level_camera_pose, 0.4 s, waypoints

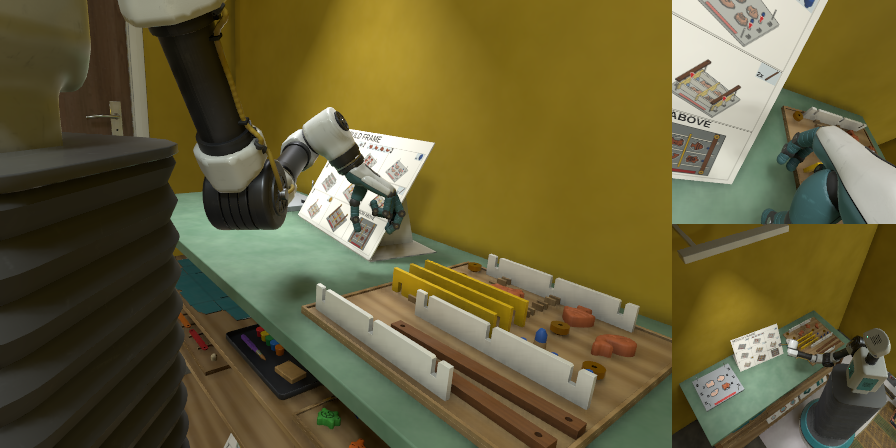R 91 252 893, 1 100 0, 100 -1 7, 51, tips 15 14 124, 24 80 125, 7 80 125, -10 41 66, -21 39 59. Base. Camera 1126, 1 27 96, 100 -5 0
R523563473501600500600499507051t500500500i500500500m500500500r500500500l500500500 B500500500

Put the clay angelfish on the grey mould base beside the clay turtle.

R554563453500600500600500492053t500499500i500501500m500501500
